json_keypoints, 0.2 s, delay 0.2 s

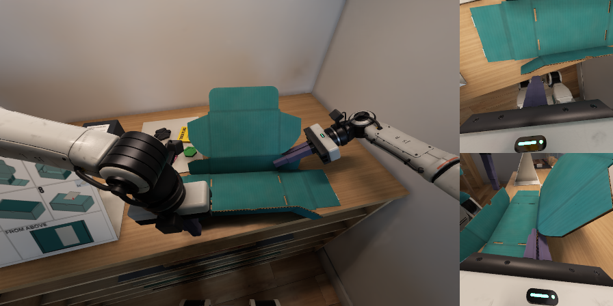R 508 -154 44, -13 86 -49, 99 7 -15, 3. L 287 80 68, 1 -14 -99, 7 -99 14, 0. Base. Head 0 49. Camera 148 0 496, 66 0 -75, 0 -100 0
{"right": {"points": [524.4, -256.8, 103.1, 497.3, -154.4, 45.6, 519.6, -152.8, 42.3]}, "left": {"points": [285.4, 96.4, 186.9, 287.4, 69.8, 69.5, 285.9, 89.6, 66.7]}, "base": [0.0, 0.0, 0.000], "head": [0.001, 0.849]}

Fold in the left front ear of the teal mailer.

{"right": {"points": [524.3, -256.8, 102.1, 498.5, -154.2, 44.6, 518.2, -152.9, 41.7]}, "left": {"points": [288.3, 101.4, 173.9, 290.3, 74.8, 56.5, 288.9, 94.5, 53.7]}}
